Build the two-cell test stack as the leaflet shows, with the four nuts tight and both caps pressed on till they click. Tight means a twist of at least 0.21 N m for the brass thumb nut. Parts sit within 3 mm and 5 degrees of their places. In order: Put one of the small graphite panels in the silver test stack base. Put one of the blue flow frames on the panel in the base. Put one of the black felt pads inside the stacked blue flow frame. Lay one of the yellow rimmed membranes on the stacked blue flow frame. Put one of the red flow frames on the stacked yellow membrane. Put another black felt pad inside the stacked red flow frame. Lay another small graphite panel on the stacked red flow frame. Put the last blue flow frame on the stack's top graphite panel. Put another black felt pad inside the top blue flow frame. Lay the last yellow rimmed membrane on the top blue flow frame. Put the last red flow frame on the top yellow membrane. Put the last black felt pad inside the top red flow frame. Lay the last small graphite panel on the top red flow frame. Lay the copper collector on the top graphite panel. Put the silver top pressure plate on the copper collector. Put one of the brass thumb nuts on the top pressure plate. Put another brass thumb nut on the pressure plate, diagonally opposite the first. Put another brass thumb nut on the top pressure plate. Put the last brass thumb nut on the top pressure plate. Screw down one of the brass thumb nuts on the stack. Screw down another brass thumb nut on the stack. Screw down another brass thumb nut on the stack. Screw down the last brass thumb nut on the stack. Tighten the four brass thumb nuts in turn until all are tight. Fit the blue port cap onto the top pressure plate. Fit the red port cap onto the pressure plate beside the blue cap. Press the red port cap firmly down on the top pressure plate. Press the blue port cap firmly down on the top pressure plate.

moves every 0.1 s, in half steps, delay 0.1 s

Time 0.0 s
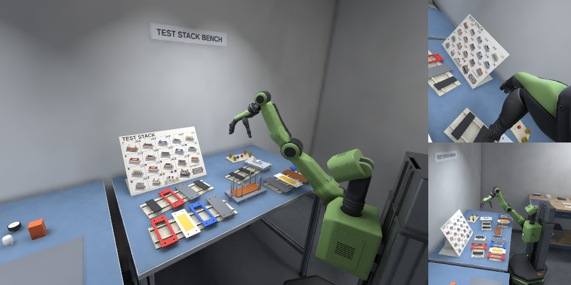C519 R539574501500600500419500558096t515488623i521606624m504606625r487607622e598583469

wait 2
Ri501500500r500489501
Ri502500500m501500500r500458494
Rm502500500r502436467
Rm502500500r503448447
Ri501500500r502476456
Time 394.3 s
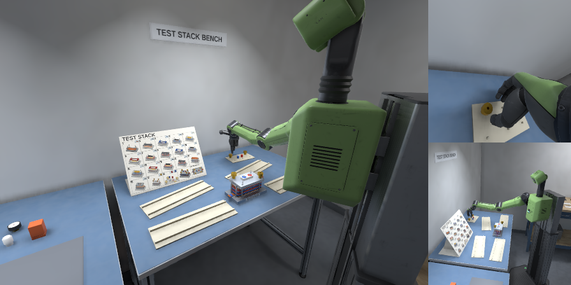C519 R538623567503600500517499598037t515521625i524572625m507573625r490540566e571574479

hold
hold
hold
R495500497
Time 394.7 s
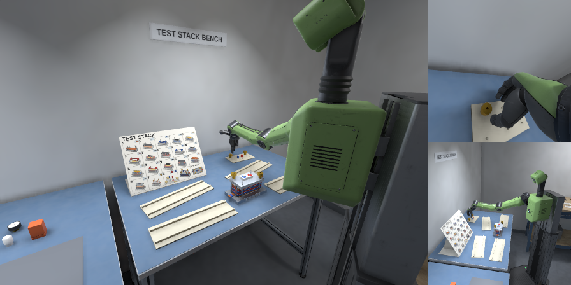C519 R538623567503600500517499598037t515521625i524572625m507573625r490540566e571574479

R490498494500498500500
hold
R498500499
hold
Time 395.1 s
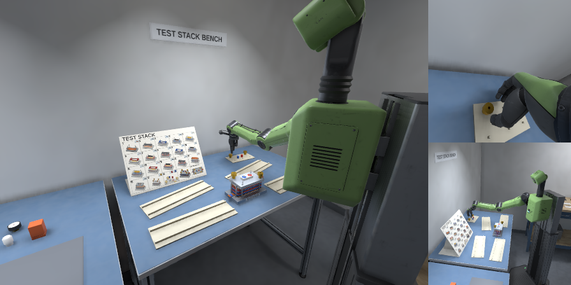C519 R536623566503600500517499599037t515521625i524572625m507573625r490540566e571574479

hold
R494502501500500502500
R490508500501498504500
R488516501501498504500
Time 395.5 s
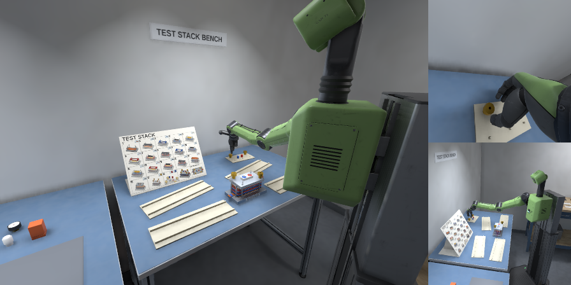C519 R535624567502600501516499599037t515521625i524572625m507573625r490540566e570574479

R488524501501498504500
R490526502501496504500
R496526501
R500520500500498500500
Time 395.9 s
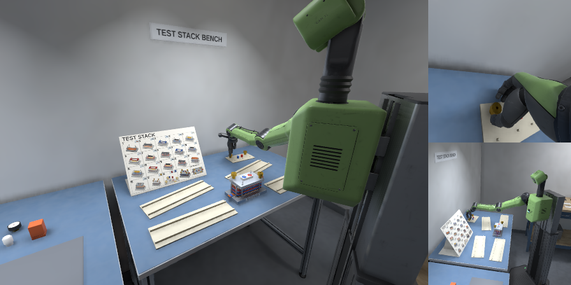C519 R533629567500600501514499599037t515521625i524572625m507573625r490540566e568574478

R500512500500498500500
R500504500
hold
hold
